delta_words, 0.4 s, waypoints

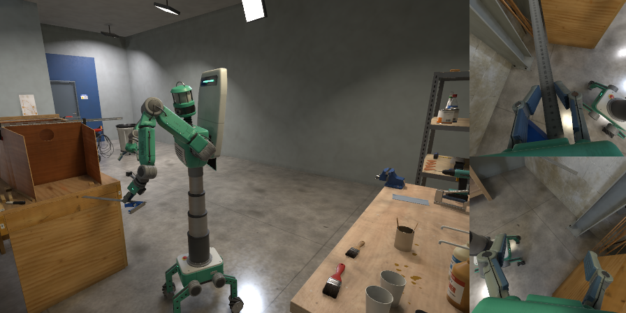R -760 461 1766, -1 71 -71, -100 0 0, 116. L -580 551 1279, -62 76 17, 26 0 96, 25. Base. Camera 756, 0 24 97, 100 0 0

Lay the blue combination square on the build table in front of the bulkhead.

R left 1 away 1 L up 1 away 1 tipaway 0 close 25 B601423386
